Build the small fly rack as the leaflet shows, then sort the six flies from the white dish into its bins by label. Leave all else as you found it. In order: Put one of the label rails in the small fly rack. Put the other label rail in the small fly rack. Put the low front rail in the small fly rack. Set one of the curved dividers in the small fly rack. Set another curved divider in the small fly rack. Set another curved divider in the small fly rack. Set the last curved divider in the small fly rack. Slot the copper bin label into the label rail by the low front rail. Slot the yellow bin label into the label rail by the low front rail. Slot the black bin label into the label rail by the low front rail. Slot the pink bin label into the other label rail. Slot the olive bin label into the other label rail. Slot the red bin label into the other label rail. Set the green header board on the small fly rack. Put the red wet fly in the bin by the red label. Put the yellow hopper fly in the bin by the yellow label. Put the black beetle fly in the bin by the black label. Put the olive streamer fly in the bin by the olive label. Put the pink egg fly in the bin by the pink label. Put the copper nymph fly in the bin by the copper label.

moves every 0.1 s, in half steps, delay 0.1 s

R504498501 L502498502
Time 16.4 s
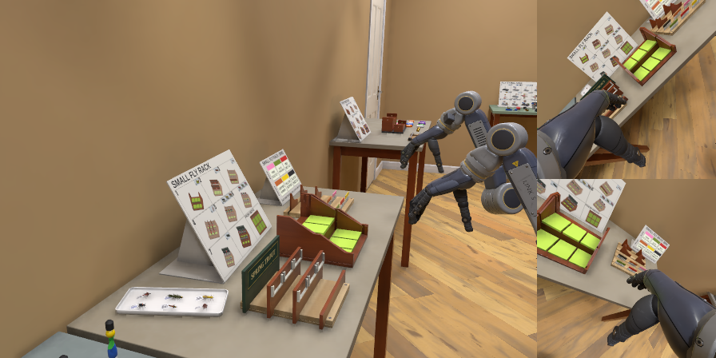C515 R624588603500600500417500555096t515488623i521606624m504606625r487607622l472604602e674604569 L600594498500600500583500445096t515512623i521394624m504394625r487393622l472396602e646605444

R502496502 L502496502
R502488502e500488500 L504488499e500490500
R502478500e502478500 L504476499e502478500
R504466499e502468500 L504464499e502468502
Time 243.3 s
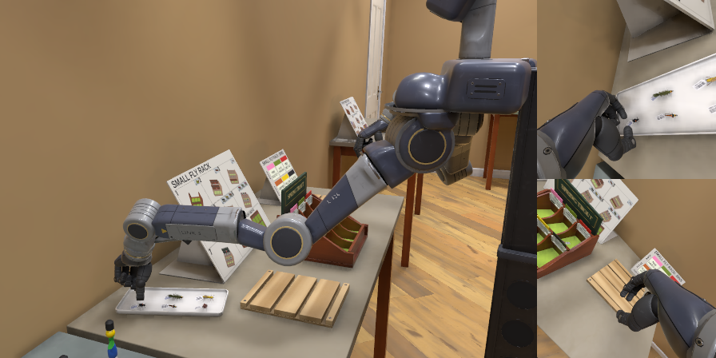C515 R592590649500600500401500512024t515527624i524566625m507566625r490540566l479539559e647587597 L425637489489598481535486407006t518468606i518437608m506457574r490460566l479461560e511586456

L504532505
L504528502
L502520499t499496500i500505500
L502510499t499495500
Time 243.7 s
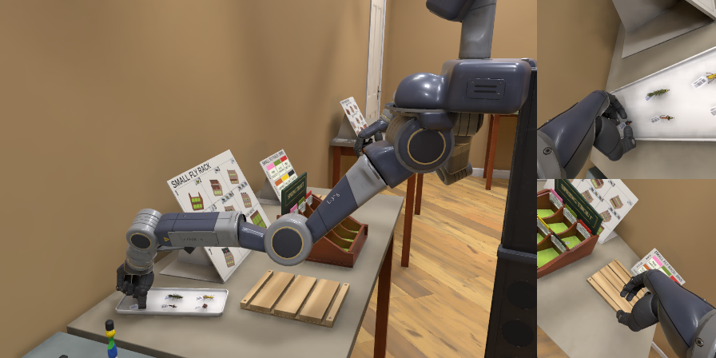C515 R592590649500600500401500512024t515527624i524566625m507566625r490540566l479539559e647587597 L425643490488597481535486407005t518467606i518439607m506457574r490460566l479461560e512587457

L503508498t500496500i500504500
L505508496500500500500i500504500
L504506495i500504501
Lt500503500i500499501
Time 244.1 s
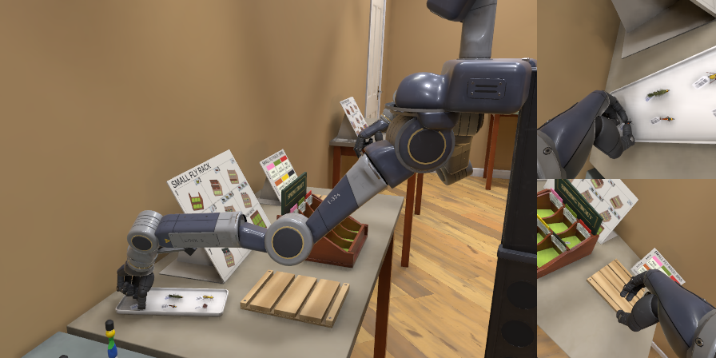C515 R592590649500600500401500512024t515527624i524566625m507566625r490540566l479539559e647587597 L425644491488597481535487407000t517464606i519443607m506457574r490460566l479461560e512587457

L504506495t500500499i500500499m500500499r500500499l500500499
Lt500498498i500500499m500500497r500500497l500500497
Li500503500
Lm500500497r500500497l501500497
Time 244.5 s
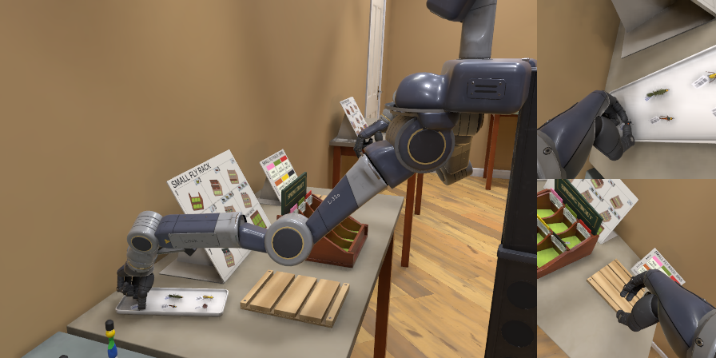C515 R592590649500600500401500512024t515527624i524566625m507566625r490540566l479539559e647587597 L425644491488597481535486407000t517464606i519444606m507456572r490460564l479460558e512587457

Lm500500497r500500497l501500498
Li500501500r500500498
L504504495t500499500i500500499m500500501r500500501l500500501
L504502495t500501500i500499500
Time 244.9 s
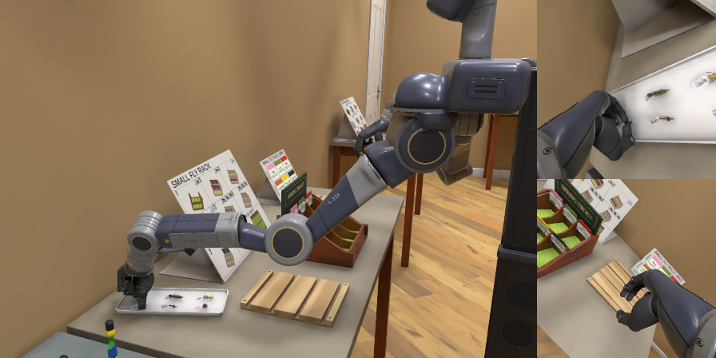C515 R592590649500600500401500512024t515527624i524566625m507566625r490540566l479539559e647587597 L425644491488597481535486407000t517465606i519445606m507456569r490460561l479460555e512587457

Lt500502500i500497500
Lt500503500i499496500
L506500498
L507500500t500496501i500502503m500500503r500500503l500501503
